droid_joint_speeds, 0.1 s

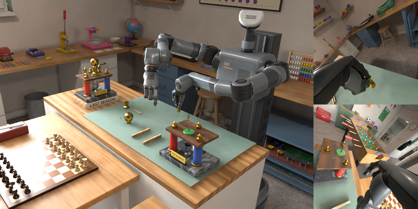R joints 94 65 -81 96 102 -52 6, 655 -110 251, 0 0 -100, 71 71 0, 40, tips 17 8 117, 27 85 118, 6 44 75, -13 40 66. L joints 84 15 -80 102 99 -47 -27, 311 -251 79, -2 -5 -100, 54 84 -6, 0, tips 17 -41 122, 24 -58 124, 6 -57 123, -14 -42 57. Torso joints 560. Base. Camera 1521 832 799, -63 -67 -40, -73 68 2

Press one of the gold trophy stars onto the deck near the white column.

[0.00, 0.01, 0.00, 0.01, 0.00, 0.00, 0.00, 0.58, 0.000, 0.000, 0.000, 0.000, 0.000, 0.000, 0.000, 0.000, 0.000, 0.000, 0.000, 0.000, 0.07, 0.51, -0.07, 0.46, -0.38, 0.23, 0.81, 1.00, 0.000, 0.000, 0.000, 0.000, 0.000, 0.000, 0.000, 0.000, 0.000, 0.000, 0.000, 0.000, 0.000, 0.000, 0.000, 0.00]
